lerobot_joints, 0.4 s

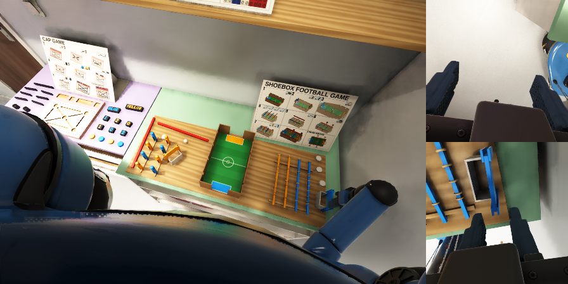R joints 36 -1 105 0 -104 -34, 363 -417 118, 0 1 -100, -3 -100 -1, 33. L joints 72 27 78 0 -105 -72, 242 703 181, 0 0 -100, 0 -100 0, 94. Torso joints 802. Base. Camera 93 18 909, 46 13 -88, 28 -96 0
{"right_j1.pos": 35.7, "right_j2.pos": -0.9, "right_j3.pos": 104.6, "right_j4.pos": 0.4, "right_j5.pos": -103.8, "right_j6.pos": -34.1, "right_grip.pos": 36, "left_j1.pos": 71.6, "left_j2.pos": 27.0, "left_j3.pos": 77.6, "left_j4.pos": 0.0, "left_j5.pos": -104.6, "left_j6.pos": -71.6, "left_grip.pos": 100, "t1.pos": 801.9, "forward.pos": 0.0, "left.pos": 0.0, "turn_left.pos": 0.0}

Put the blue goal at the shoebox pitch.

{"right_j1.pos": 35.4, "right_j2.pos": -0.9, "right_j3.pos": 104.0, "right_j4.pos": 0.2, "right_j5.pos": -103.2, "right_j6.pos": -33.4, "right_grip.pos": 36, "left_j1.pos": 71.6, "left_j2.pos": 27.0, "left_j3.pos": 77.6, "left_j4.pos": 0.0, "left_j5.pos": -104.6, "left_j6.pos": -71.6, "left_grip.pos": 100, "t1.pos": 801.9, "forward.pos": 0.1, "left.pos": 0.2, "turn_left.pos": 0.0}
